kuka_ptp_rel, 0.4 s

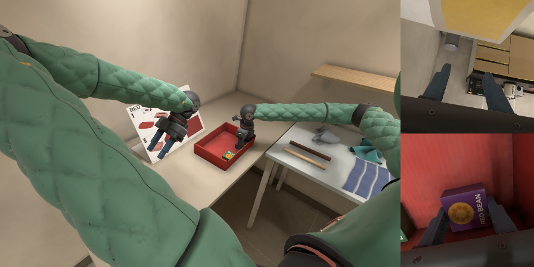R joints 78 51 -89 107 80 -84 31, 747 -245 24, 0 0 -100, 43 -90 0, 57. L joints 124 33 -130 117 -70 111 1, 611 259 249, -29 71 -64, -93 -37 1, 50. Torso joints 626. Base. Camera 79 349 701, 73 -36 -58, -42 -91 3

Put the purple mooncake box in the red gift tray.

R: PTP_REL {A1 -0.05, A2 0.02, A3 0.07, A4 -0.11, A5 0.23, A6 0.04, A7 -0.10}
R: GRIP(76.2)
